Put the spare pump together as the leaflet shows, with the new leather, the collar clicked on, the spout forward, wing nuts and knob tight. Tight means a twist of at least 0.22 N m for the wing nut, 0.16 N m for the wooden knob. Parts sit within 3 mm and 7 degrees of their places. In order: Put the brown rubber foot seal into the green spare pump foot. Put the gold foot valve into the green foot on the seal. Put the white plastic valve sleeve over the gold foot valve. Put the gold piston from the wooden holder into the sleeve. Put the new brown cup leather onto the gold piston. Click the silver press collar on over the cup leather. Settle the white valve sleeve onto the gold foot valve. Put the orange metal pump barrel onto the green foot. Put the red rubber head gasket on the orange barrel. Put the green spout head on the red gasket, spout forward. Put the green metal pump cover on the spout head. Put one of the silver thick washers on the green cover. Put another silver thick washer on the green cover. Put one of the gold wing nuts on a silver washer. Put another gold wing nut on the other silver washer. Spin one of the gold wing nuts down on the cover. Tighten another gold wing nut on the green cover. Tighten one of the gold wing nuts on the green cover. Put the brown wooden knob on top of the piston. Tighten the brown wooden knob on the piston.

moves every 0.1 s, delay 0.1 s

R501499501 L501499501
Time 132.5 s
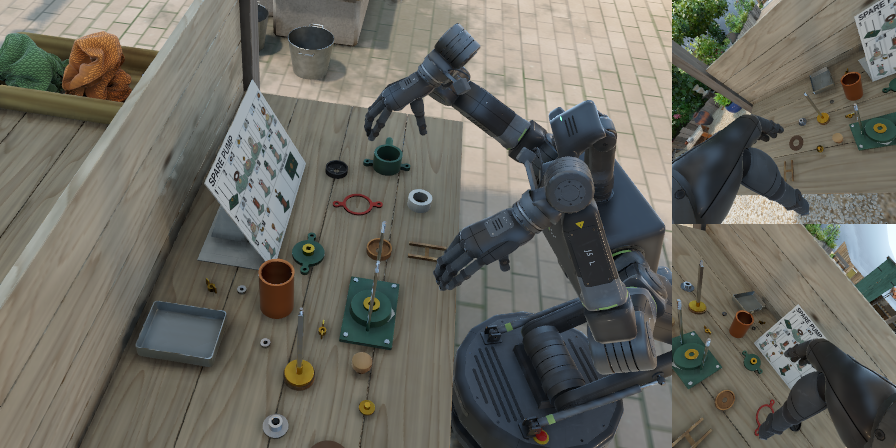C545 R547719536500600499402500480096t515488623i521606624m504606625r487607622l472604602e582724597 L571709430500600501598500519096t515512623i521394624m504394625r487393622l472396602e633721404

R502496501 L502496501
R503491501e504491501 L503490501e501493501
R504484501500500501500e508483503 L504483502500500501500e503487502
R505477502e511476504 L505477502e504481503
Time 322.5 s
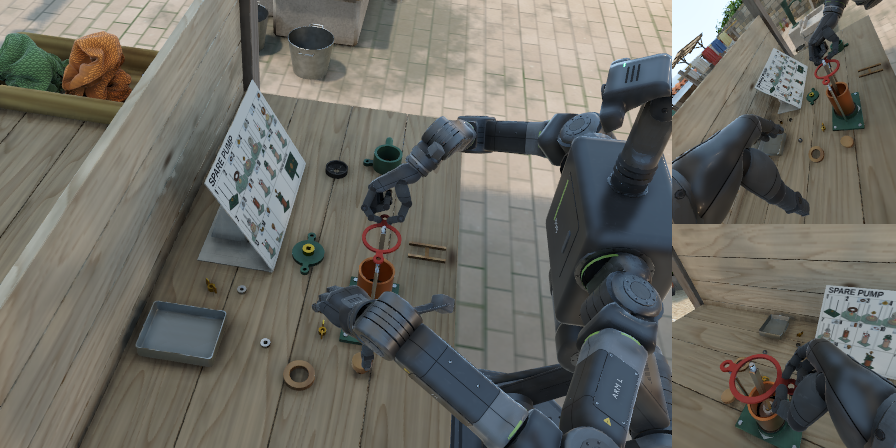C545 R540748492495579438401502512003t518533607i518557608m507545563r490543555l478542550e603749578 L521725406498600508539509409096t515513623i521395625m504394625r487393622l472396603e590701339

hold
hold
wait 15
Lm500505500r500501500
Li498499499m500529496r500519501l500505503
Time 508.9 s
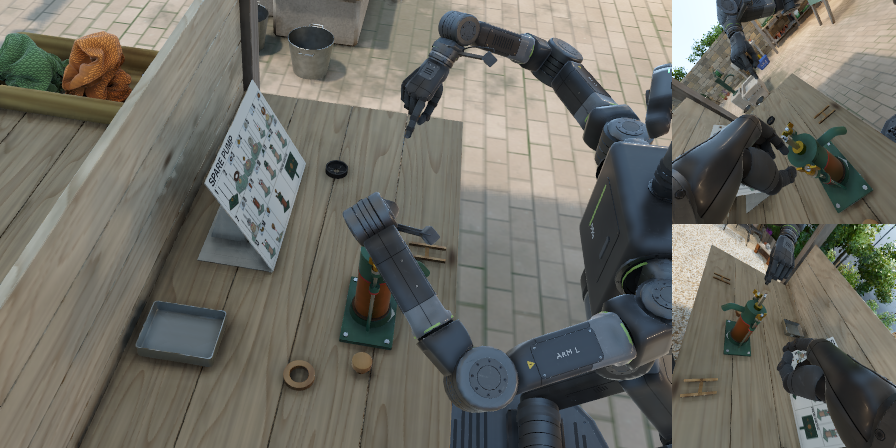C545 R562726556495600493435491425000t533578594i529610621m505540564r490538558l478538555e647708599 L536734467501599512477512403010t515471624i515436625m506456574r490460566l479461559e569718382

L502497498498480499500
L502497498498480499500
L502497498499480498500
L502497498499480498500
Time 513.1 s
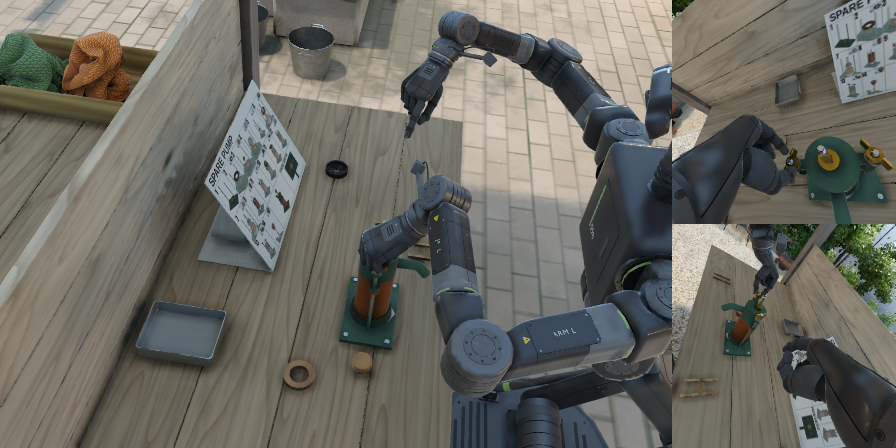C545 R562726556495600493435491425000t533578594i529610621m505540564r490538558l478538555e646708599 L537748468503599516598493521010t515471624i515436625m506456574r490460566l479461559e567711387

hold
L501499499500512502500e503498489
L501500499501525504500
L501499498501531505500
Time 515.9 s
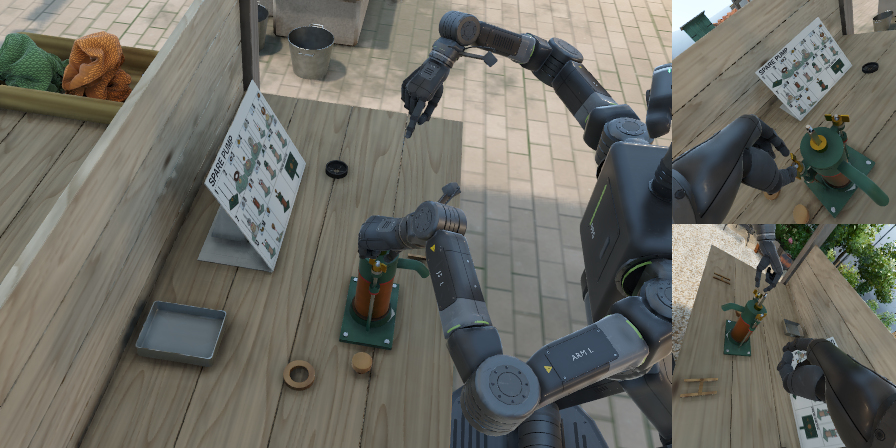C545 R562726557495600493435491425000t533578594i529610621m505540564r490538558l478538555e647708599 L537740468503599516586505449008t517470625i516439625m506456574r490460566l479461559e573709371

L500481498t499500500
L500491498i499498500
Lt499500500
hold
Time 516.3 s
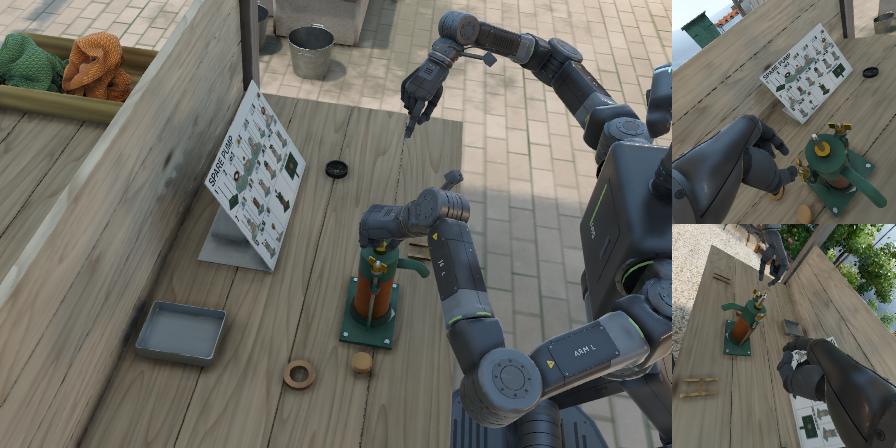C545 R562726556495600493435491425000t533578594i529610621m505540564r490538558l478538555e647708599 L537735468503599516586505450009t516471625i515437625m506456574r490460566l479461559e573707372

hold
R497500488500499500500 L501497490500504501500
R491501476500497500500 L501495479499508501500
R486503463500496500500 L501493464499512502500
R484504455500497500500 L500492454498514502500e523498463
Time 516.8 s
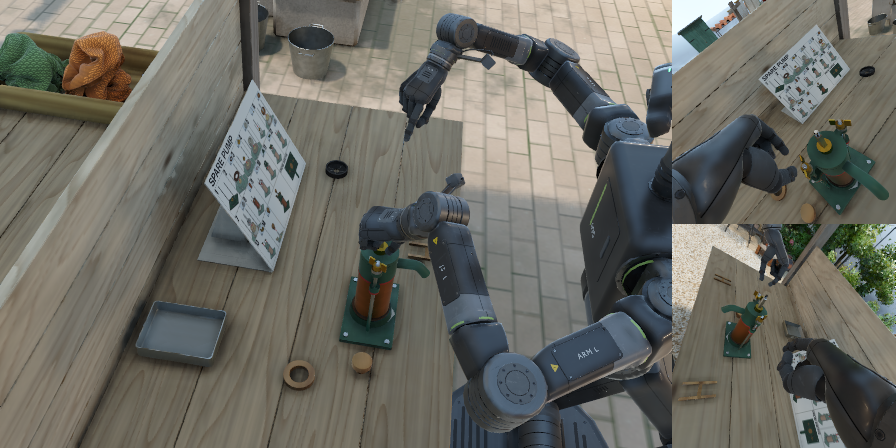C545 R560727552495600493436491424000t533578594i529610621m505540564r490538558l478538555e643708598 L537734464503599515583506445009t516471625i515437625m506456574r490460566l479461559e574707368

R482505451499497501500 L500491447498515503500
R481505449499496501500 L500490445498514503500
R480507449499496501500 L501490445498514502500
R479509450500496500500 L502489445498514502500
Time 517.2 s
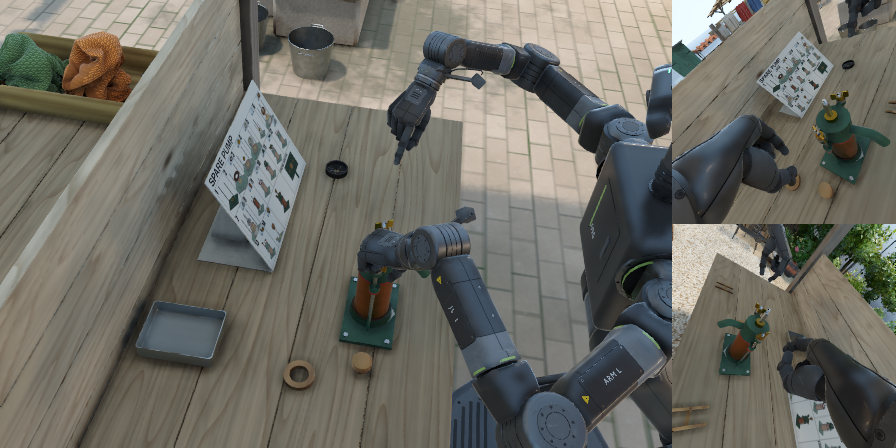C545 R553729533495600492440490420000t533578594i529610621m505540564r490538558l478538555e630710593 L537731444502599512571507430009t516471625i515437625m506456574r490460566l479461559e585707353

R482517457500497501500 L502490445498515503500
R487526467499497501500 L502491445499515503500
R495531484 L503491448499514503500
R501528499 L504491453499514503500
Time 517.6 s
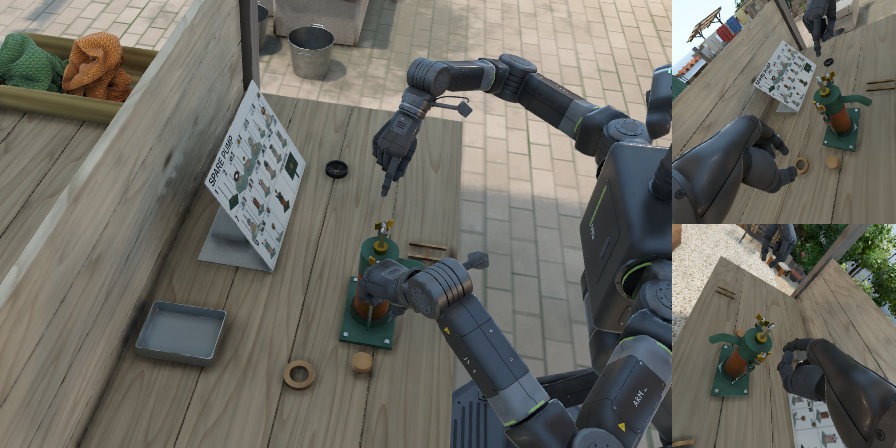C545 R545736516496600491444490418000t533578594i529610621m505540564r490538558l478538555e617713586 L537728421500600509555508417009t516471625i515437625m506456574r490460566l479461559e597708342

R504517505e508504505 L503493465499512503500
R503507504e504499503 L502496478499509502500
Re501500501 L501498490499505501500e503497499
L501499496499502500500
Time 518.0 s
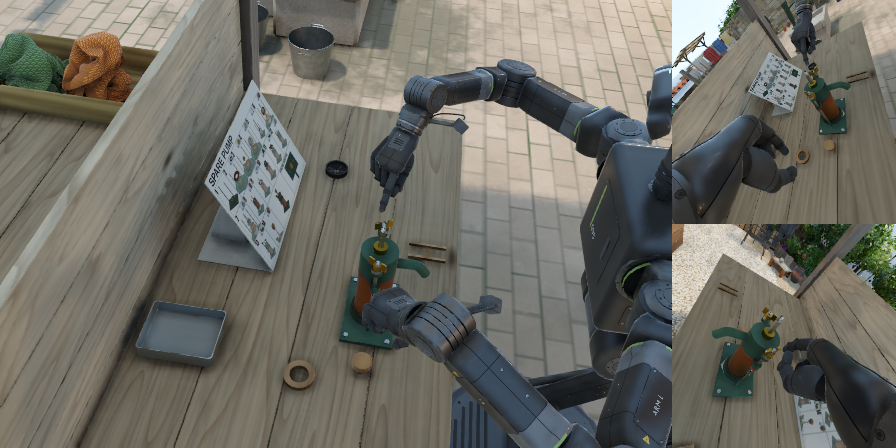C545 R545744515495599491445489417000t533578594i529610621m505540564r490538558l478538555e619716587 L538725405498600509539509408009t516471625i515437625m506456574r490460566l479461559e604708337

hold
L501499501
hold
hold
L501499501
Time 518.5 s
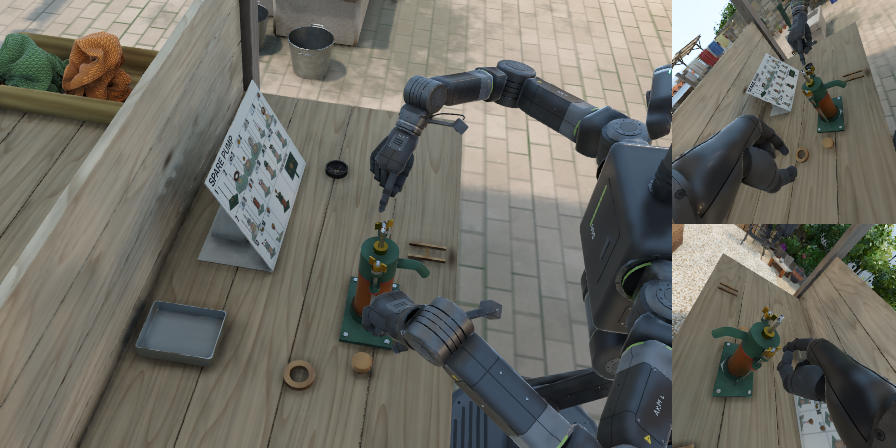C545 R545744515495599490445489417000t533578594i529610621m505540564r490538558l478538555e619716586 L538725405498600508539508408009t516471625i515437625m506456574r490460566l479461559e604708337

R501499502 L501499502
R501499503 L501499503
hold
hold
hold
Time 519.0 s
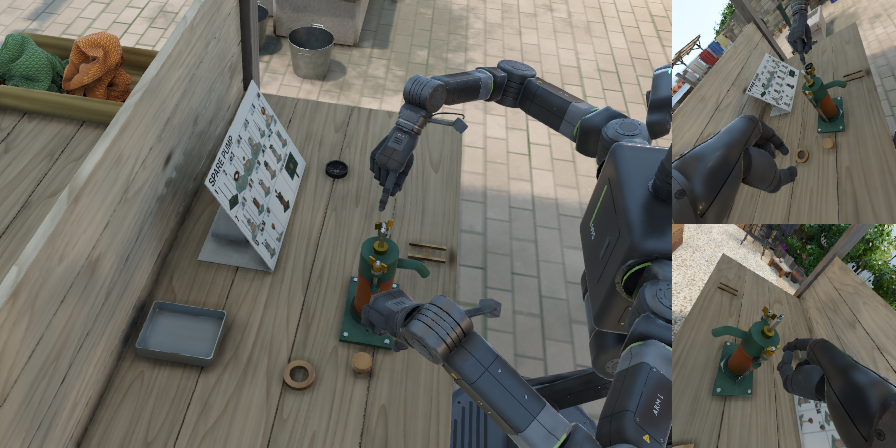C545 R545744516495599490445489417000t533578594i529610621m505540564r490538558l478538555e619716587 L538725406498600508538508408009t516471625i515437625m506456574r490460566l479461559e604708338

R502506500
R503513500
R503517500501500500500
R503515501
R506510502
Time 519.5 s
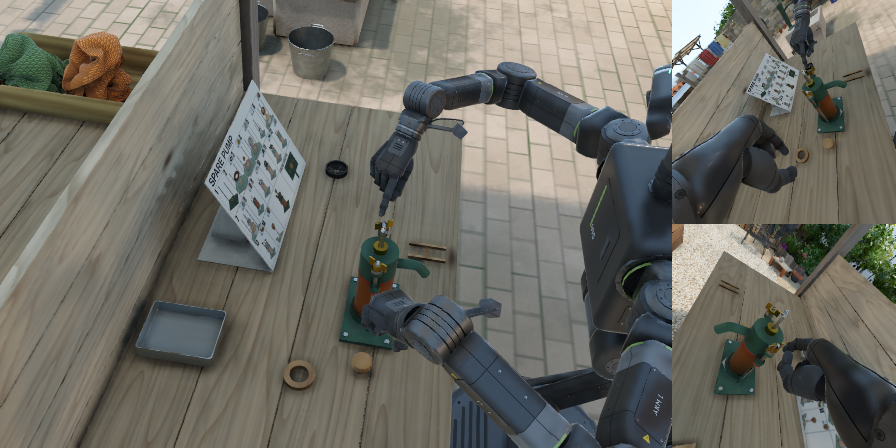C545 R546750516495599491445490417000t533578594i529610621m505540564r490538558l478538555e620719587 L538725406498600508538508408009t516471625i515437625m506456574r490460566l479461559e604708338

R509504503
R511499501 L502498500
R512498498
R511499494
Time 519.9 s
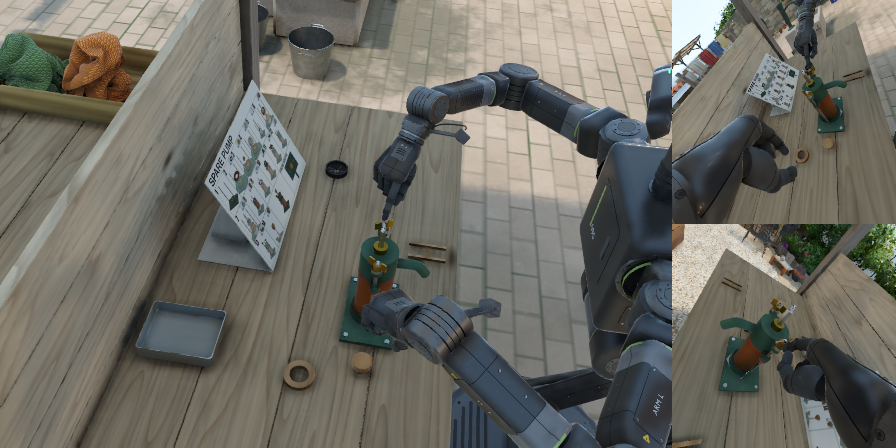C545 R548752516495600491445490417000t533578594i529610621m505540564r490538558l478538555e622719588 L538725405498600508539508408009t516471625i515437625m506456574r490460566l479461559e604708338

R508499492
R506499490
R504499489
R503500486
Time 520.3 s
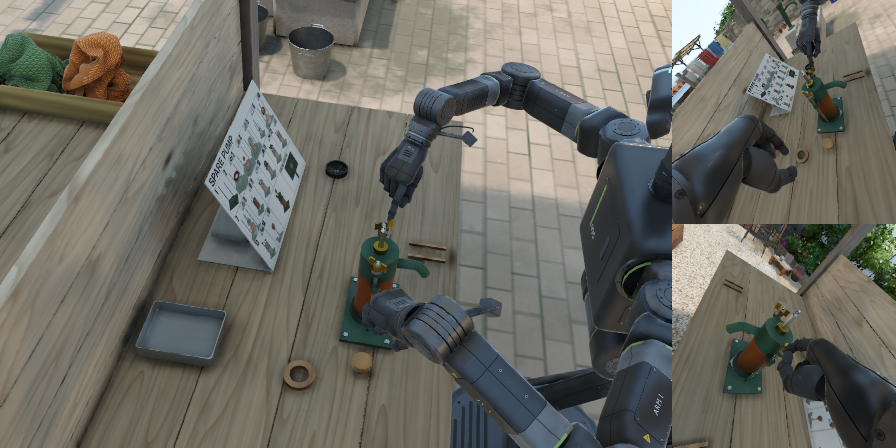C545 R551751514495599491444490418000t533578594i525607622m505540564r490538558l478538555e623719589 L538725406498600508538508408009t516471625i515437625m506456574r490460566l479461559e604708338

R501501485i504504498
R498502484i507505498
R496503484i509507498
R494503485i510512497e487498492
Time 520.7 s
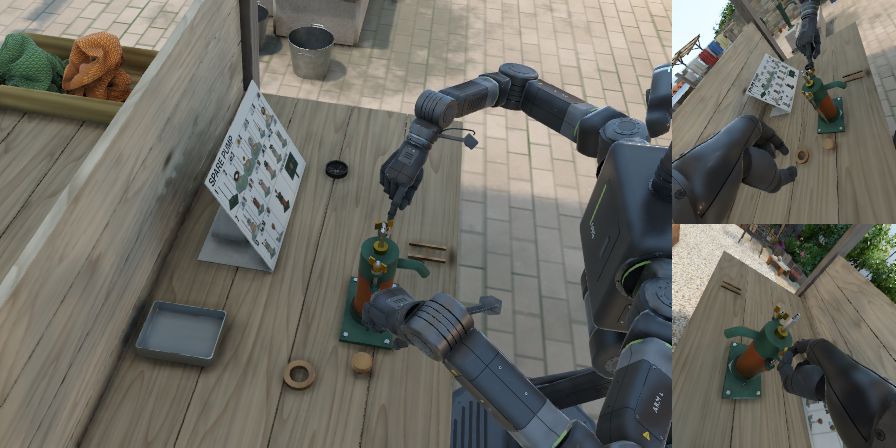C545 R551751512494599490443489419000t533578594i522597624m505540564r490538558l478538555e621719588 L538725406498600508538508408009t516471625i515437625m506456574r490460566l479461559e604708338

R493502487
R492502490i509519495
R492502492i510523494
R495501493i510526493
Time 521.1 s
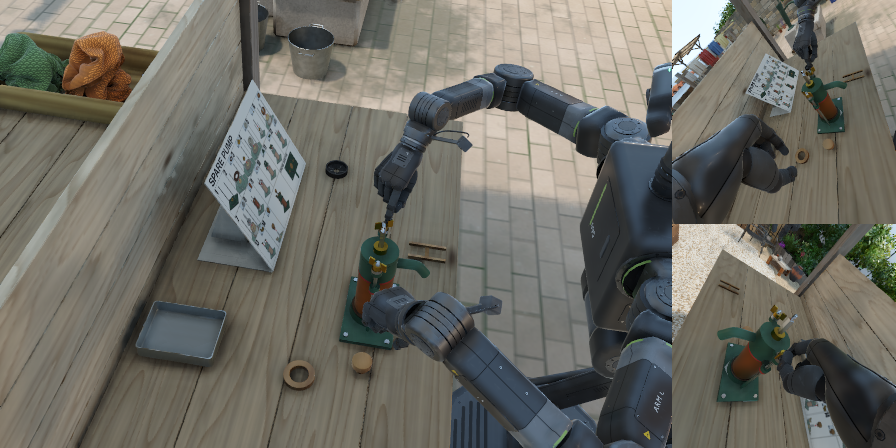C545 R547751510494599491443489418000t533578595i525588626m505540564r490538558l478538555e618719586 L538725406498600508538508408009t516471625i515437625m506456574r490460566l479461559e604708338

Ri509529492
Ri508532490
Ri508534489
Ri508536488
R500501494i508538486
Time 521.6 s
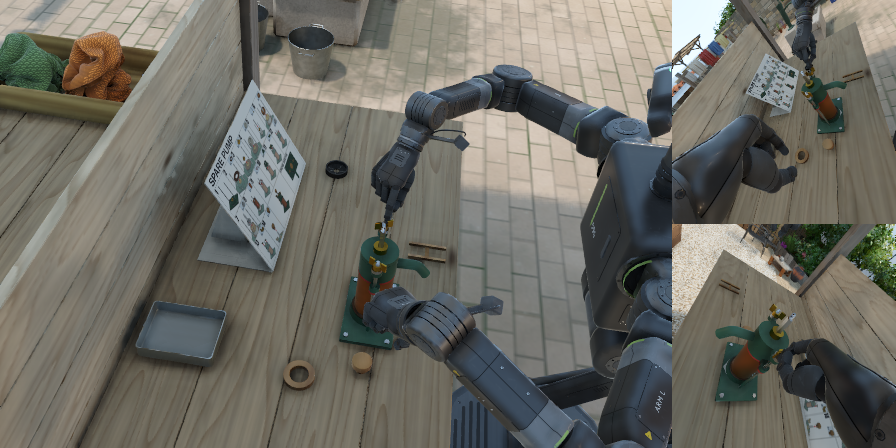C545 R546751511495599491444489418000t533578595i529588626m505540564r490538558l478538555e617719585 L539725406498600508538508408009t516471625i515437625m506456574r490460566l479461559e604708338

R502501498i508540485
R504501502i507540483
R505499505i506537483
R504497504i505534481
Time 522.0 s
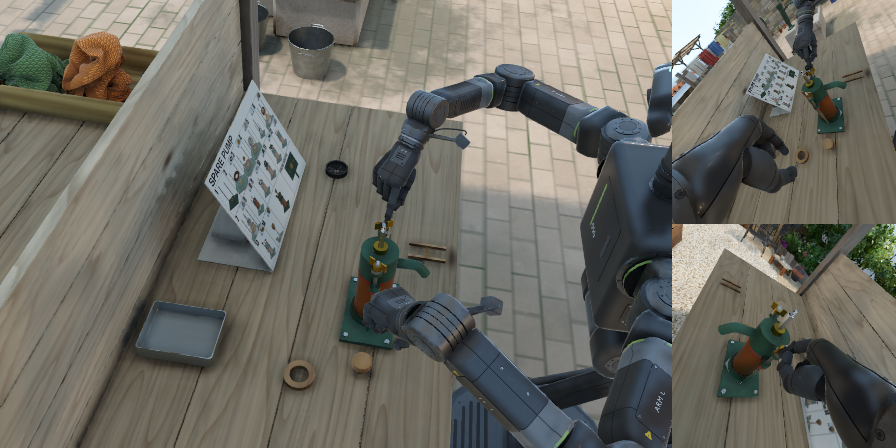C545 R548752514495600492444490417000t533578595i531603625m505540564r490538558l478538555e620719587 L538725406498600508539508408009t516471625i515437625m506456574r490460566l479461559e604708338

R504495504i503528483
R503493503i503528482
Ri501524484
R499490496i500518487
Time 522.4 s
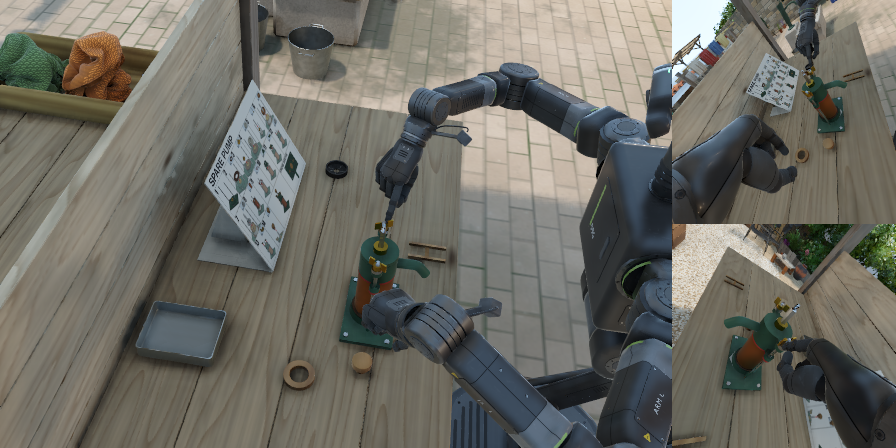C545 R549753517496600493445492417000t533578595i532615620m505540564r490538558l478538555e622719588 L538725406498600508539508408009t516471625i515437625m506456574r490460566l479461559e604708338

R498485494i501512490
R499476497i501513489
R505473506i499490506
R510472513i498480513
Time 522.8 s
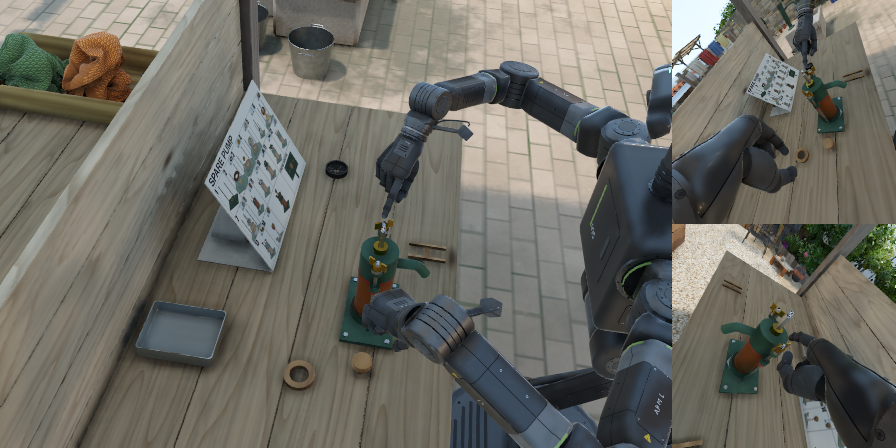C545 R549747516495600492445490417000t533578595i532633607m505540564r490538558l478538555e621717588 L538725405498600508539508408009t516471625i515437625m506456574r490460566l479461559e604708338

R512473515i498481512
R509480512i498489506
R505489507i499495502
hold
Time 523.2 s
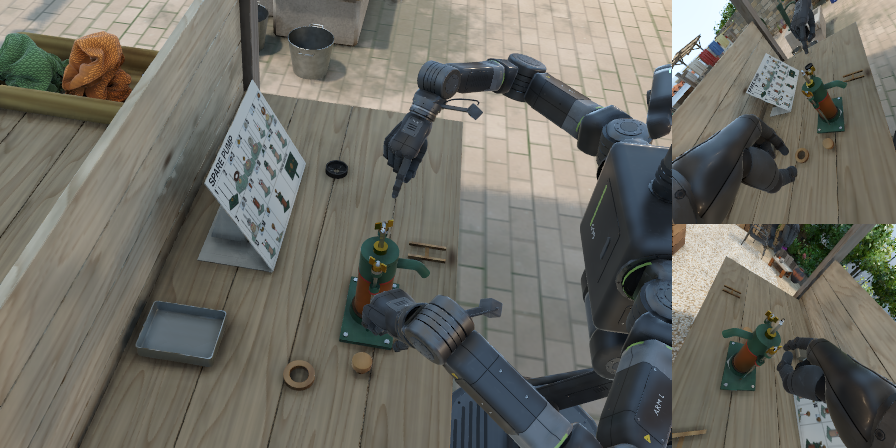C545 R552737521495599491445490417000t533578595i529612620m505540564r490538558l478538555e625714590 L538725405498600508539508408009t516471625i515437625m506456574r490460566l479461559e604708338

hold
hold
hold
Rt500494508i498499501m500501500
Rt497472524i493498502m501501503r500500501
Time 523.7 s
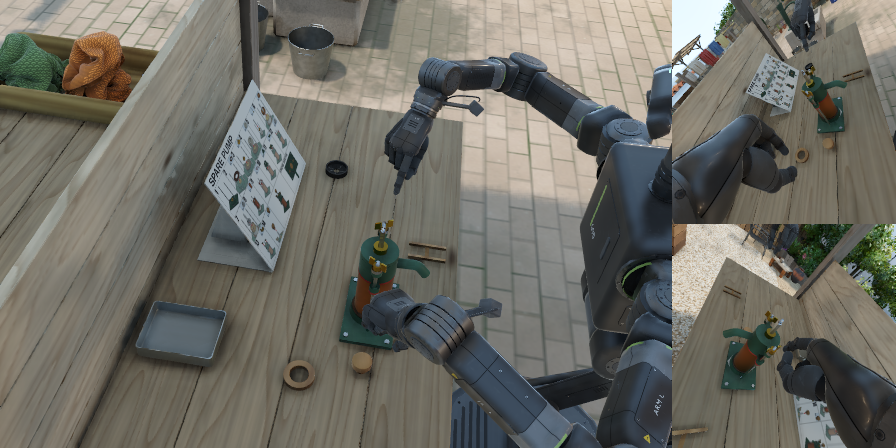C545 R553737521495600491445490417000t533578595i529610621m505540564r490538558l478538555e625714591 L538725405498600508539508408009t516471625i515437625m506456574r490460566l479461559e604708338

Rt491444531i491497503m501501505r500500502l501500501
Rt485423520i490496502m501503508r500501505l501500502
Rt486442507i493497501m500503507l501501504
Rt490463496
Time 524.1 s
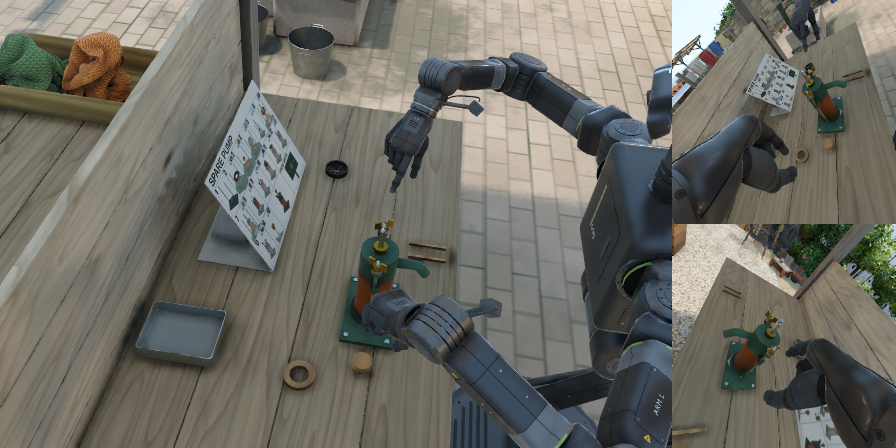C545 R553737521495600491445490417048t522512628i518607623m506542571r490538562l479538556e625714591 L538725405498600508539508408009t516471625i515437625m506456574r490460566l479461559e604708338

Rr500500502
Rr500501501
R500499499t500504501i500497501r500501502
R497497492499498500500t500512501i500492502l500500501
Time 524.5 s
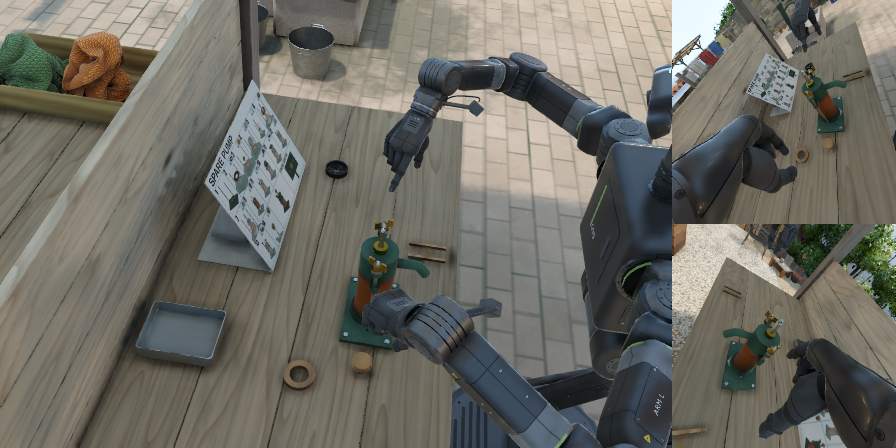C545 R552737521495600491445490417070t515490624i515605624m506544574r490539565l479539559e625714590 L538725405498600508539508408009t516471625i515437625m506456574r490460566l479461559e604708338

R493494484498496500500t500515501i500489502e485497492
R489490476498494500500t500511500i500488501e477496487
R486488469498493500500t500510500i500489500e471496482
R484485463498492500500t500511500i500490500e467496477
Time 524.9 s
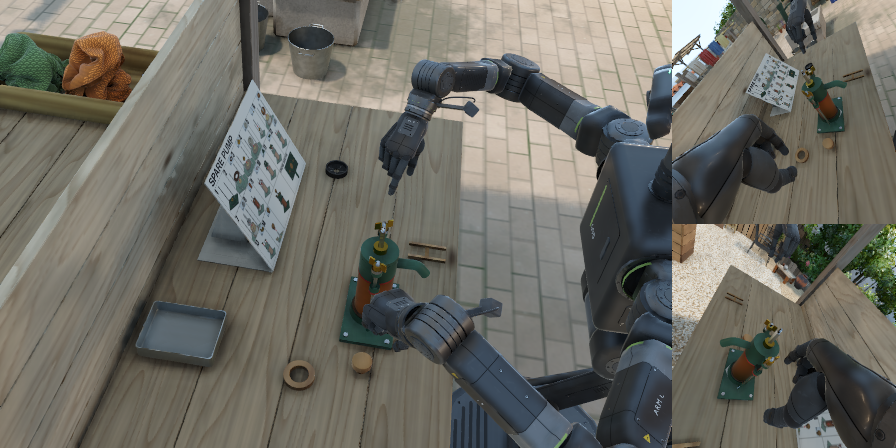C545 R549734514496599489450488414048t515505625i515592626m506544574r490540566l478539560e620713587 L538725405498600508539508408009t516471625i515437625m506456574r490460566l479461559e604708338

R483486460497492500500t500512500i500490500e467495474
R484496464497493500500t500510500i500490500
R488510471498494500500t500509500i500490500
R494520487499496500500t500508500i500488500
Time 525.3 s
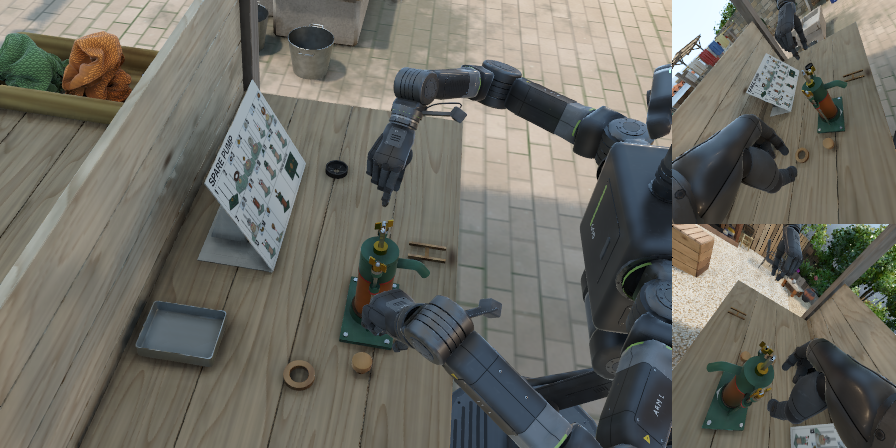C545 R542731498498599485459486410028t515518625i515579626m506544574r490540566l478539560e607711577 L538725405498600508539508408009t516471625i515437625m506456574r490460566l479461559e604708338

R500522500t500509500i500487500
R503514506t500503499i500494499
R503505503t501516496i501484495m500500498r500501498l501501498
Rt500503500i500498500m500500501r500501500l501500500
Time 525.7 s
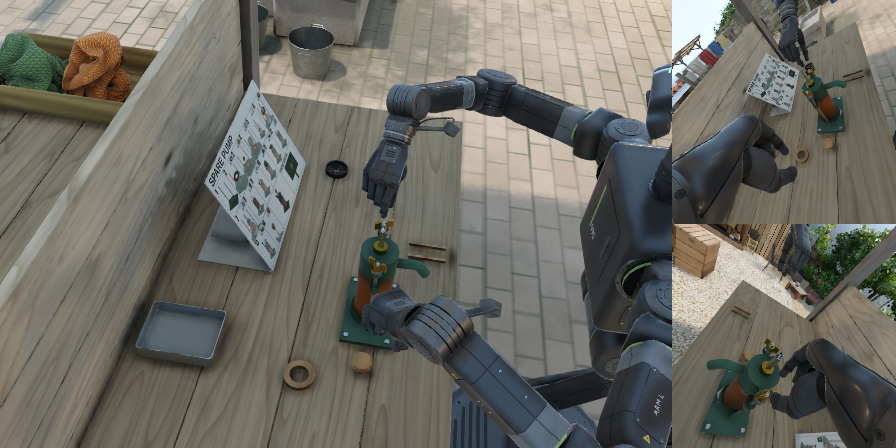C545 R541739497498599484462485409010t515529624i516564624m506544574r490540565l478539559e605716575 L538725406498600508538508408009t516471625i515437625m506456574r490460566l479461559e604708338

Rt501507498i501492498m500500499r500501500l500500499
Rt499495502i499505502m500500501r500500501l500500501
R501503501t499497501
R501511501500499500500
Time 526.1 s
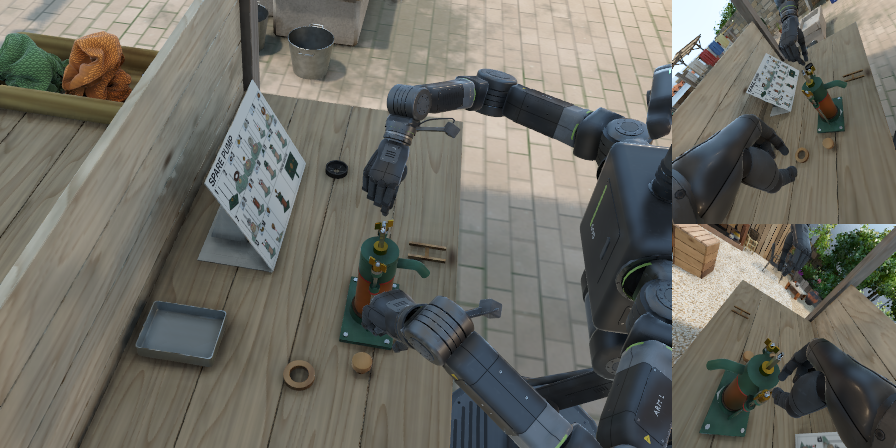C545 R541739497498599484461485409008t515530624i516563625m506543574r490540566l479539560e605716575 L538725405498600508539508408009t516471625i515437625m506456574r490460566l479461559e604708338

R500517501t500499500
R500519500
R500517500 L501499501
R501515501
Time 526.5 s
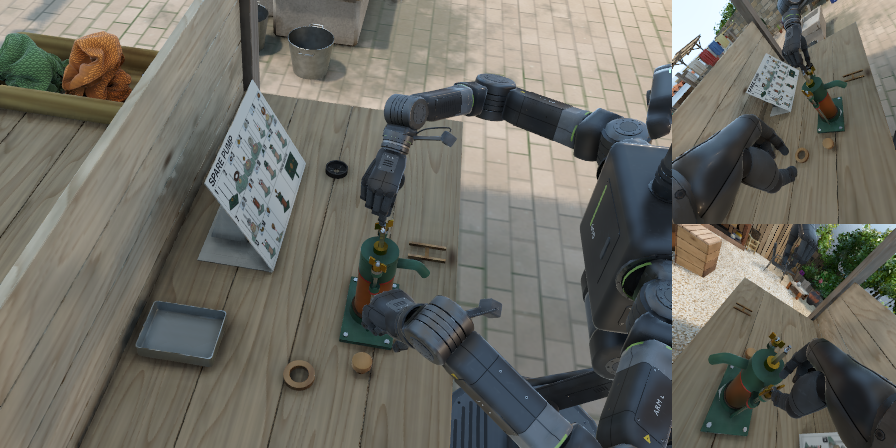C545 R541746497499599485462485409009t515530624i515564625m506544574r490540566l479539560e606719575 L538725405498600508539508408009t516471625i515437625m506456574r490460566l479461559e604708338

R501509502
hold
R502500501
hold
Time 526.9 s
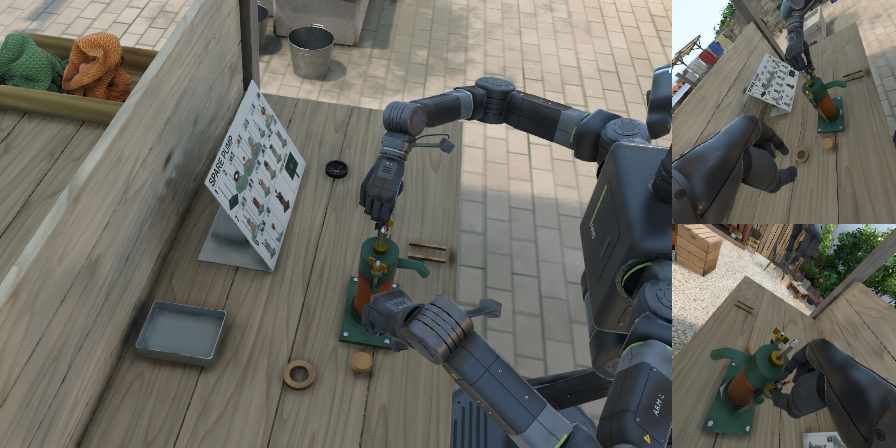C545 R541749497499599485462485409009t515529624i515564625m506544574r490540566l479539560e606721575 L538725405498600508539508408009t516471625i515437625m506456574r490460566l479461559e604708338

hold
R501499501499513498500
R501499501499527496500
R501499501499534495500e509488511
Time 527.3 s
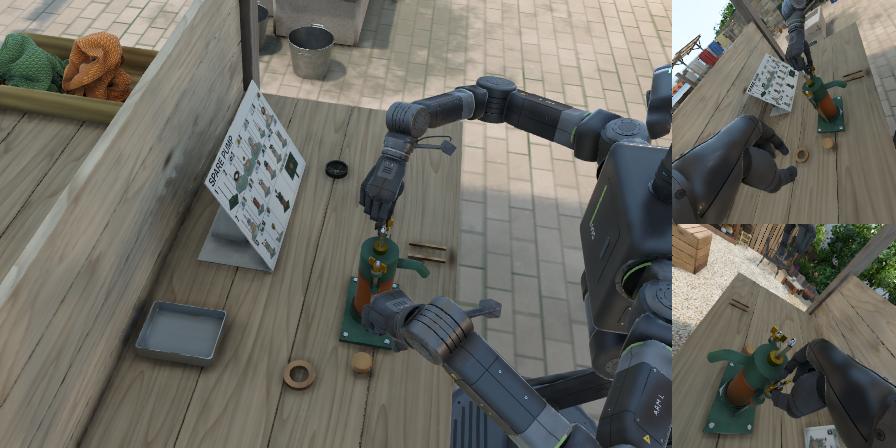C545 R541749497499599484452486414009t515529624i515564625m506544574r490540566l479539560e607721576 L538725405498600508539508408009t516471625i515437625m506456574r490460566l479461559e604708338

R501498501499534495500
R501499500499534495500
R501499500499532495500
R501498501499522497500
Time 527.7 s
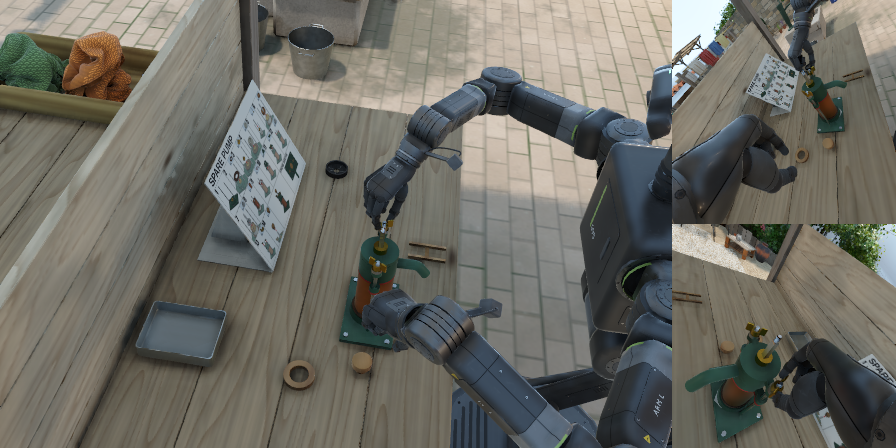C545 R541749497498599484417490445011t511528624i516564626m506544574r490540566l479539560e609717579 L538725405498600508539508408009t516471625i515437625m506456574r490460566l479461559e604708338

Rt506501501
R500499502t508502501
Rt509502500
Rt510503500i498500500
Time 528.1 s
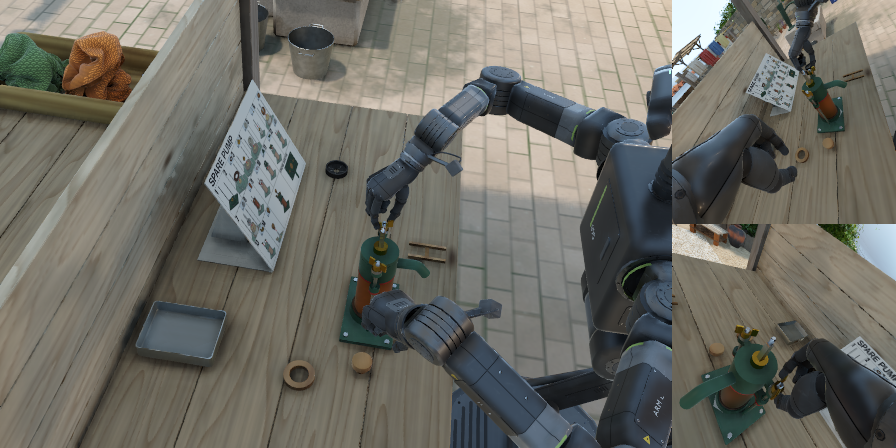C545 R541749496498599484410491456011t509528625i516564626m506544574r490540566l479539560e609716579 L538725405498600508539508408009t516471625i515437625m506456574r490460566l479461559e604708338

R501499502500505500500t511503500
R501499502499512498500t512503499i498500499
R501499501499514498500i498500499
Rt511503499
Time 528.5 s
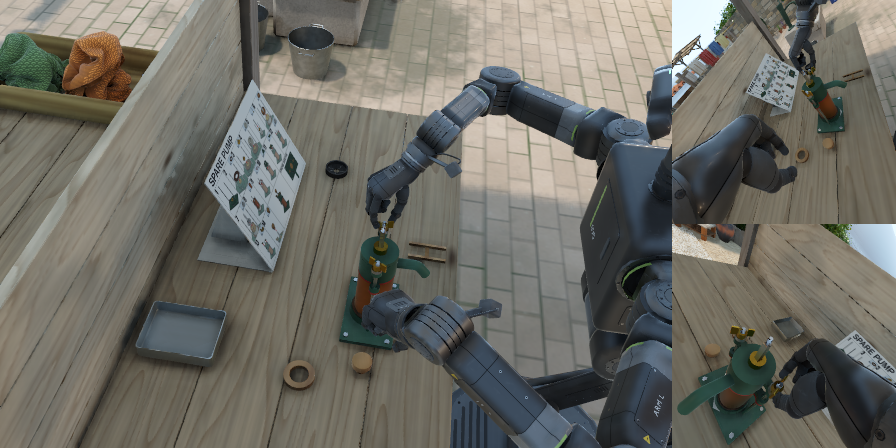C545 R541749497498599483407492465011t512528624i516564625m506544574r490540566l479539560e608716578 L538725405498600508538508408009t516471625i515437625m506456574r490460566l479461559e604708338

R501498501500503500500t511504500i498500500
Rt506505500i500498500
Rt504509498i501494498m500500498r500500498l500500498
R501498501500503499500t503512497i501491497m500500497r500500497l501500497
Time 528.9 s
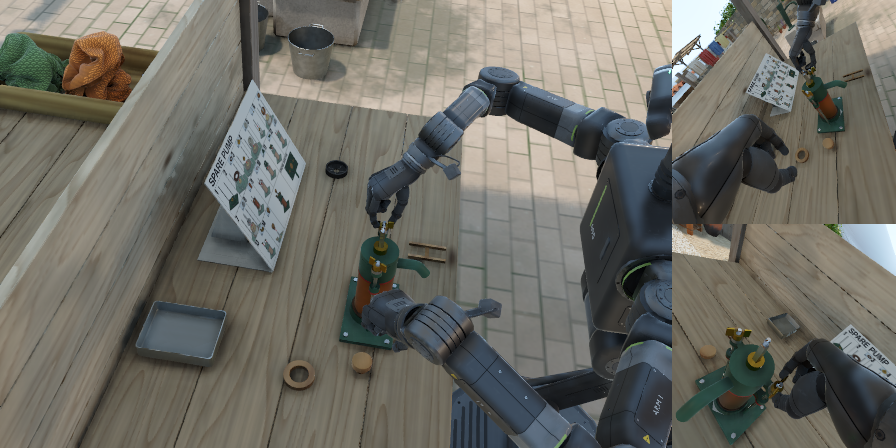C545 R541749497497599483405492469011t512528624i516564625m506544574r490540566l479539560e608716578 L538725405498600508539508408009t516471625i515437625m506456574r490460566l479461559e604708338

R501499501500515497500t503509498i500493498m500500497
R501498501499526496500t504507499i500494499m500500497r500500497l501501497e488494489
R501498501499522497500m500500497r500500497
R502499502500510499500i500495499m500500497l500500498
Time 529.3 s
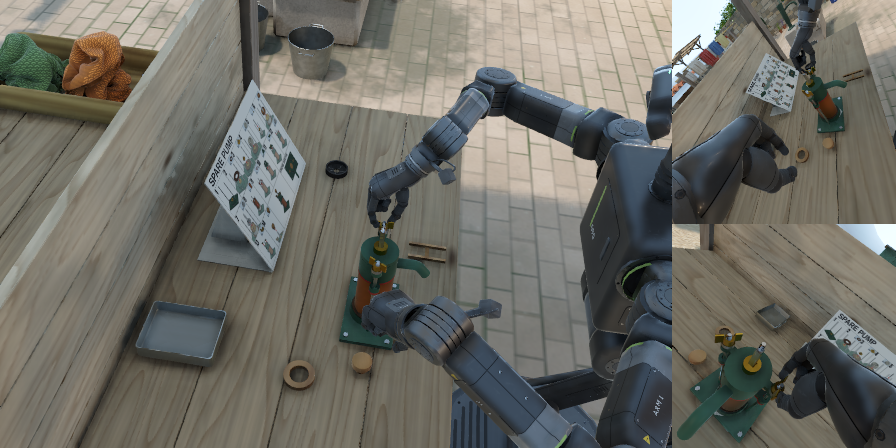C545 R541749496498599483401496491008t508530624i516562625m506544570r490540562l479540556e605715575 L538726405498600508539508408009t516471625i515437625m506456574r490460566l479461559e604708338

R502499502t508505499i499497499m500500497r500501498l500500498
Rt508503500i499498499
Rt508502500i499499499m500501500r500501500l500501500
R502499502500495501500i499499500m500500502r500500502l500500502
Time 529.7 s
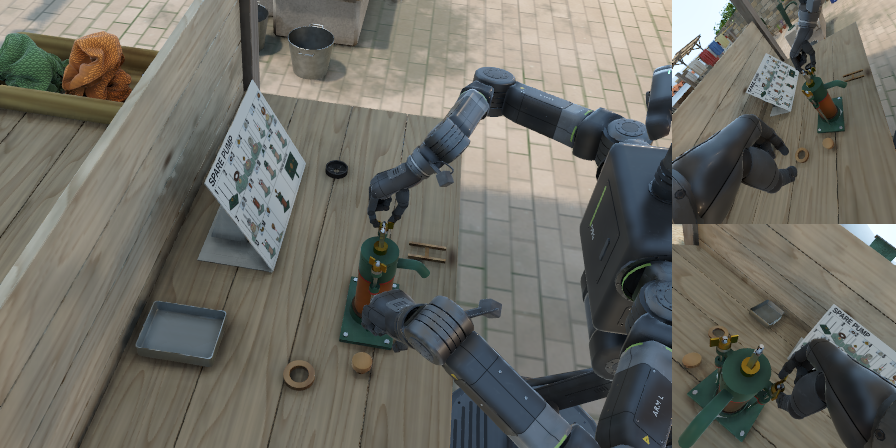C545 R541749496497599484400496494009t507530624i517563625m506544567r490541559l479540554e604715575 L538725405498600508539508408009t516471625i515437625m506456574r490460566l479461559e604708338

R502499502500485502500t508501500i499499500m500500503r500500503
R502499502500477503500t508502500i499498500l500499502
R501499502500474504500m500500502
R502495501500478504500t504501500i499499499
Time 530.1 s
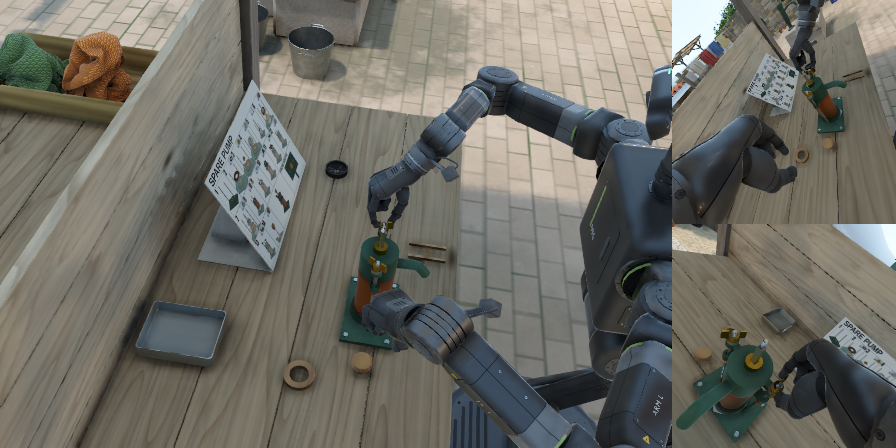C545 R541749497498599484405493468009t513530624i516564625m506544570r490541562l478539556e608716578 L538725406498600508538508408009t516471625i515437625m506456574r490460566l479461559e604708338

R502489500r500500501l501500501
R502481499m500500501
R501475500500500500500t501502500i500498500
R501473500t501504499i500496499m500500499r500500499l500500499e496484497
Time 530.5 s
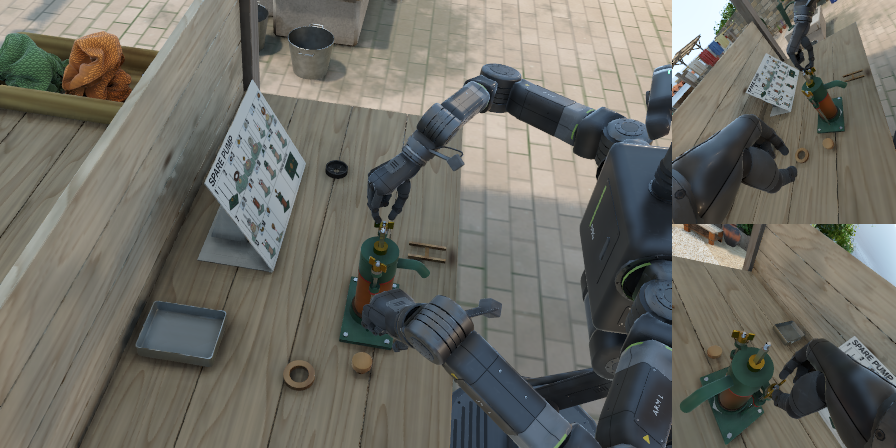C545 R542743497498599484409491459007t515531624i515563625m506544571r490541563l479539557e608714578 L538725405498600508539508408009t516471625i515437625m506456574r490460566l479461559e604708338

R501475501t501506499i501494499m500500497r500500497l500500498e497484498
R501481501t500497501i499503501m500500502r500500502l500500502
Rm500500502r500500502l500499503
Ri499505501m500501503l500500503
